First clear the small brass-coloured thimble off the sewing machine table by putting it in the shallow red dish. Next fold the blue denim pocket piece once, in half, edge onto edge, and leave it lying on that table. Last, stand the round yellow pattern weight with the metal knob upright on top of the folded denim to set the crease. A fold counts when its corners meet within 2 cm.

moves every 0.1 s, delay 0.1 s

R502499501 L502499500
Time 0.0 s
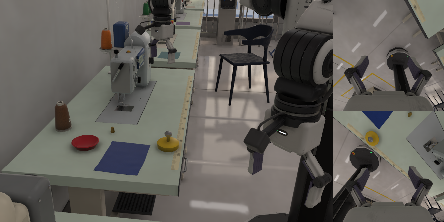C524 R499584550500600500438500579096e529507620 L551584364500600500438500579096e604488405

R502500501 L502501500
R502504501e499502498 L501505500e498509499
R502510501e500510499 L501511500e498515499
R502515501e500514498 L501515500e499520500
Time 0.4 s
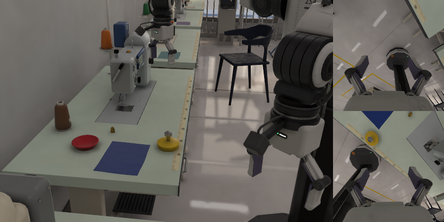C524 R500585550500600500438500579096e529507619 L551586364500600500438500579096e604489405

R502520501e499516497 L502520500e499524499
R502524501e498518497 L502525500e498527499
R502525501e498518497 L502526500e498527498
R502523501e498517497 L501524500e498526499
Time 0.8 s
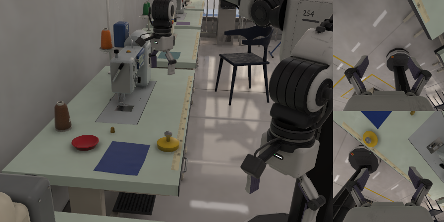C524 R500595550500600500438500579096e528516619 L551596364500600500438500579096e604498405

R502521501e499517497 L502521500e498525499
R502520501e499517498 L502520500e499524499
R502520501e499517498 L502520500e499525499
R502520501e499518498 L502521500e498525499
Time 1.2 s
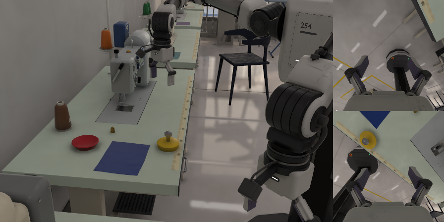C524 R499605550500600500438500579096e528525619 L551605364500600500438500579096e604507405

R502518501e499517498 L501520500e499524500
R502519501e499517498 L501519500e499524500
R502521501e499518497 L502521500e498525499
R502521501e499518498 L502522500e499525499
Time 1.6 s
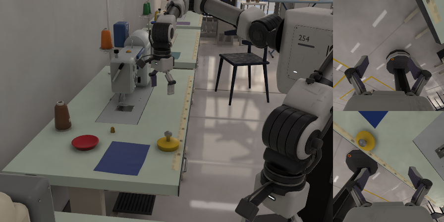C524 R500614550500600500438500579096e528534619 L551614364500600500438500579096e604517405

R502521501e499518498 L501522500e498526499
R502521501e499518498 L501521500e498525499
R502520501e499517498 L502520500e499524499
R502519501e499517498 L502520500e499524499
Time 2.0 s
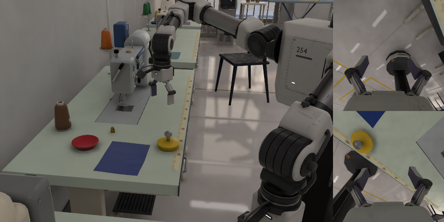C524 R500624550500600500438500579096e528544619 L551624364500600500438500579096e604526405

R502519501e499517498 L502520500e499524499
R502517501e500517498 L501518500e499523500
R501513501e501516499 L501514500e500520501
R501508501 L501508500
